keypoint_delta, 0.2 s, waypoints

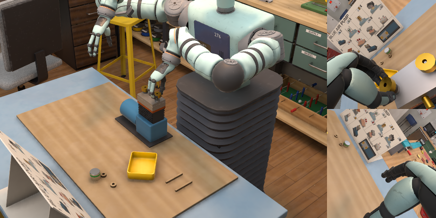R -220 665 1390, 0 100 0, -52 0 -85, 81, tips 13 -10 103, 18 89 104, 3 90 105. L -16 757 1230, 0 100 0, 67 0 74, 21, tips 13 -22 104, 18 -57 105, 4 -55 105. Base. Camera 1767, 0 55 83, 100 -1 0

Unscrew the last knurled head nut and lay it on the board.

R505502495500499496503500507t500508501i500491501m500491500 L499490499491501490511501513t501484496i499508498m500502499 B500500500
